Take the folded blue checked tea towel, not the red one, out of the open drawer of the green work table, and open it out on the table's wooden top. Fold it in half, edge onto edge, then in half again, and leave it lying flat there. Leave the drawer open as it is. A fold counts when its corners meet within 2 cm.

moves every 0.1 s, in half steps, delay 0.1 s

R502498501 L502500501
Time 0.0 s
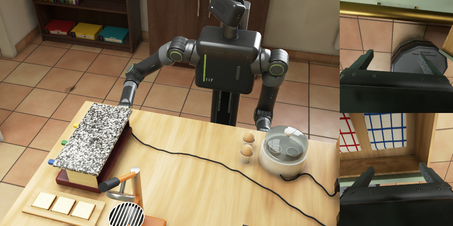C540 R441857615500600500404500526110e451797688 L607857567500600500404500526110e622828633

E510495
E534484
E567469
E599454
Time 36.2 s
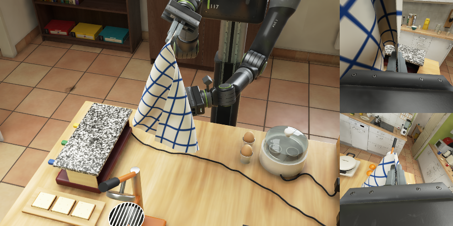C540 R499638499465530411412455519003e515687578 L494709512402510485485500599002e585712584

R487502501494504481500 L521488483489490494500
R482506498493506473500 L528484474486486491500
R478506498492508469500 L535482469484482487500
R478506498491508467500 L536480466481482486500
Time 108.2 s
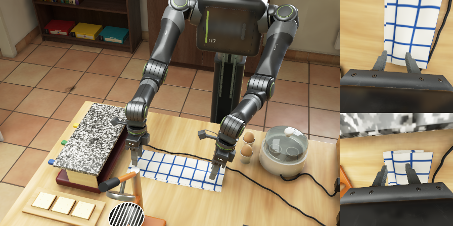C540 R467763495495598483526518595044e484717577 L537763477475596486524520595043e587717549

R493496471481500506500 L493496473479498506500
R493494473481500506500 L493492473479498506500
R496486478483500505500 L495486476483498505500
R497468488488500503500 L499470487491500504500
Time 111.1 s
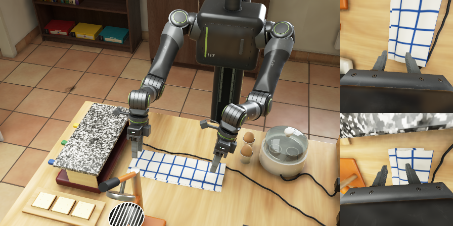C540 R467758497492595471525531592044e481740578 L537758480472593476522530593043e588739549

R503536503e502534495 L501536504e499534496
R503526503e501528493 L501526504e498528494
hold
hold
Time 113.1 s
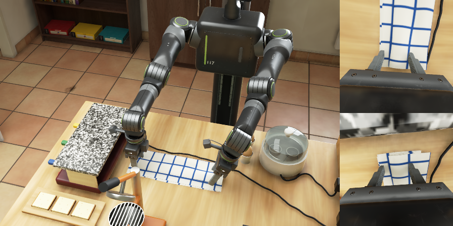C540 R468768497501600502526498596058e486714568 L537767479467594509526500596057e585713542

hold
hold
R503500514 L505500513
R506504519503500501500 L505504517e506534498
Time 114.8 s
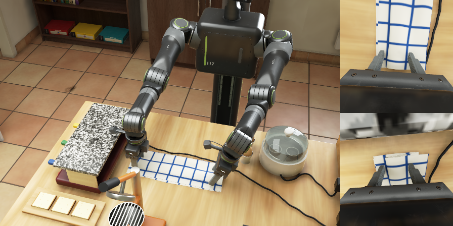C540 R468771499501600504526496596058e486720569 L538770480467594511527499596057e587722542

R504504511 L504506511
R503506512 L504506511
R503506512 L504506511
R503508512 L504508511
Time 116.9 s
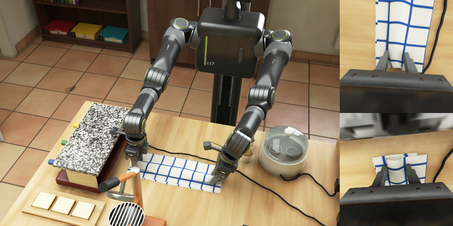C540 R467772497499600500527500596039e486720569 L537770479466594506527503596029e588724542

R503498503496500501490 L503500503496500501495
R501500504496500500490 L503500503
R501500504496500500490 L503500503496500501494
R501500504 L501500502
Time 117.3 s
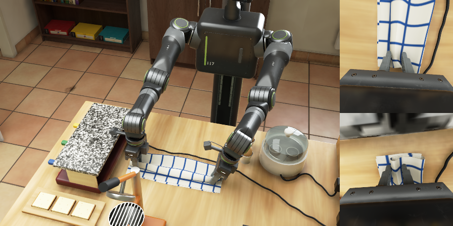C540 R467771496499600497527503596020e485723569 L537770478466594504527505596019e588725542

R501500504498500501492 L501500504496500501492
R501500502496500501500 L503500503
R501502504496500501496 L503502501498500501497
R501502504496500501500 L503500501496500500500
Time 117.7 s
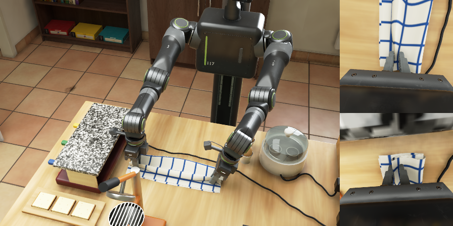C540 R467771495498600495527505596010e485722569 L537771477465594503527507596008e588724542

R501506502496500501495 L501500504496500500495
R501504502496500501495 L501502502
R501510502 L501500502498500501500
L501500504
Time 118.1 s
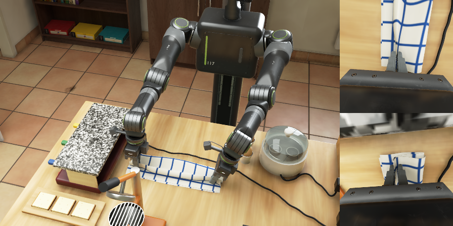C540 R466770494497600493527507596007e485721569 L536770476465594501527509596002e587723542

hold
hold
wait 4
R500510500496500500505 L500500500496500501510
R499508496492500501507 L500500496494500502511
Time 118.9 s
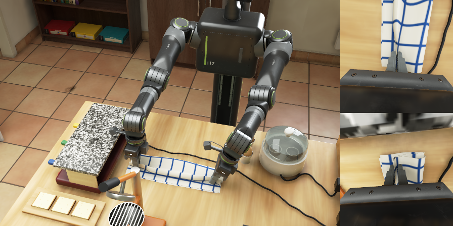C540 R466770493497600493527508596007e485721569 L536770476465593500527510596002e588724542

R498508494493500503500 L500498496494500502500
R498508494494500502513 L500498494492500501517
R500506494494500500500 L500498494492500501500
R500500494492500501510 L499498498494500502506
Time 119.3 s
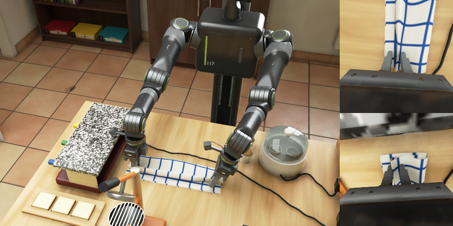C540 R466771491496599489527512596020e485722569 L536770473464593496527515595020e588725542

R499496498493500503500 L500498500494500502500
R501496502494500502506 L500498500494500502506
R503498501496500501500 L502498499
R500496500496500501506 L503498501496500501506
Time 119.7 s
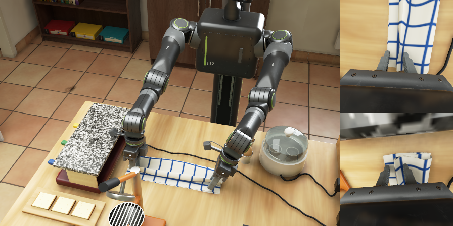C540 R465771489495599485527516595032e485724569 L535770471462592493526518595032e588725542

R500496500494500502500 L503498501494500502500
R501496502 L501498502
L501500504
L502500506498500501500
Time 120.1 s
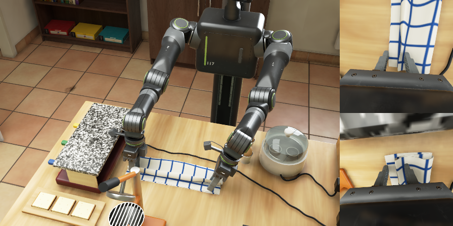C540 R465770488494598483527518595038e485723569 L535769470462592491526520594038e588725542

hold
hold
hold
hold
R502492506496500500500 L503494503496500500500
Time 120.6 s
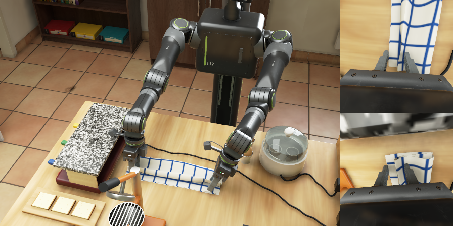C540 R465770488494598483527518595038e485723569 L535769470462592491526521594038e588726542

R503486501492498501500 L503486501492498501500
R500486496490498502500 L501484497490498502500
R500486494488500503500 L500484494489500504500
R497488488486500503500 L498488490489500504500
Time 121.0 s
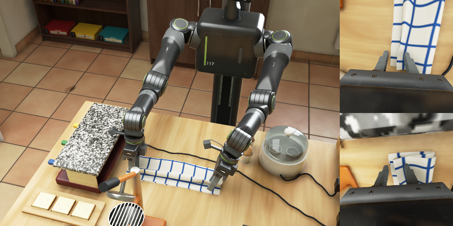C540 R464768486494597477526524594038e484728571 L534767469461591485525526593038e589730542

R496494484486500503500 L497494486488500503500
R497496482486500503500 L496496484486500503500
R496500484486500503500 L498498484484500504500
R497504488488500503500 L499504487486500503500
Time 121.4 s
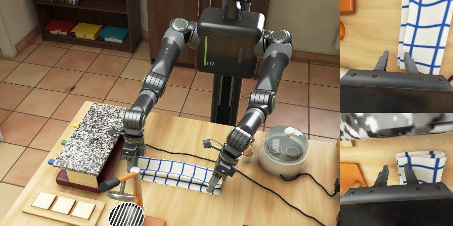C540 R463767481491594467525534591038e483729571 L533766464459588476525536590038e589730542

R499506492491500504500 L500506494491500504500
R501504497 L500504500
R503498503 L503498503498500501500
R502480506 L502482506
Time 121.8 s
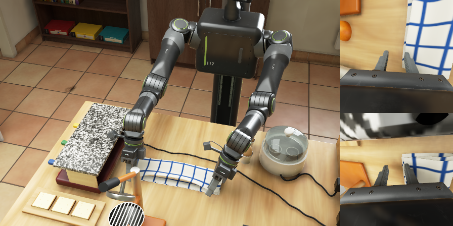C540 R462768479490592462524539589038e484730571 L532767462457586472524541588038e589732543

R503462507 L503466507
R504444516 L504444511
R506432521498500501500 L507430517
R508424525 L507422519
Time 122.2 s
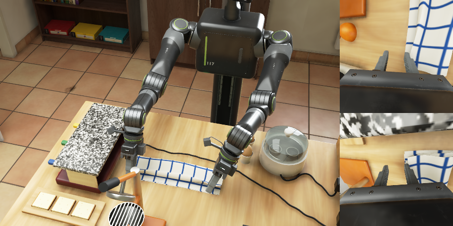C540 R463759480490592462524539589038e482729571 L533759462457586471524541588038e590729542

R508420527497500499500 L506420521
R508424525 L506426519
R506438521498500501500 L506436515
R505464513 L504464509
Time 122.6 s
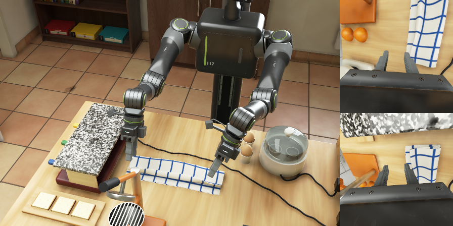C540 R464743485490591460524541588038e480726571 L533742466457586471524542588038e590723541

L502488506
hold
hold
hold
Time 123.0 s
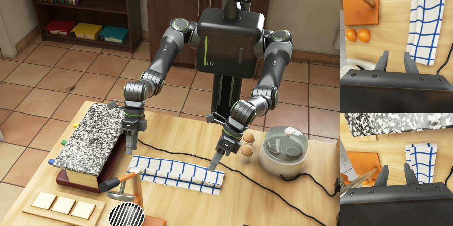C540 R464740485489591460524541588038e480726571 L534739466457586471524541588038e590722541

R502496506
R504500505501496502504 L503500507501494502503
R509504505502486506500 L501504508503486503500
R513508506502478510509 L497510510506478504508
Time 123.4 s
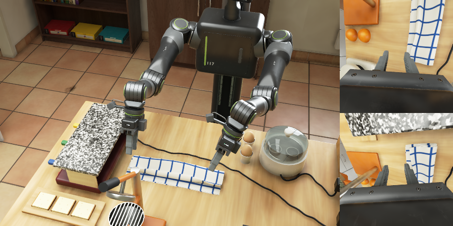C540 R464740486489591460521541589038e480726571 L534740467457586471521541589038e590724541

R514510507503472514500 L496512512507470508500
R516512507504468516512 L496514512507464508513
R516514507504466516500 L496514512507464508500
R516514507504466516506 L496512512507464508504
